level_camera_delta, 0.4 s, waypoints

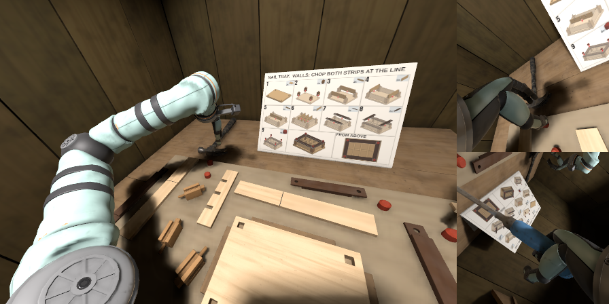R 413 146 182, 70 19 69, -68 -15 72, 0, tips 8 22 101, 16 29 63, 5 29 58. L -73 268 452, 0 100 -1, 6 -1 -100, 37, tips 13 -15 105, 18 -63 106, 4 -64 105. Base. Head 37 25. Camera 401, -9 59 80, 99 15 0

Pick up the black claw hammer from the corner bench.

R500500500500500500500t500500500i500501497m500503497 L489524543500463500498t500499500i500500500m500501500 B500500500 E499500
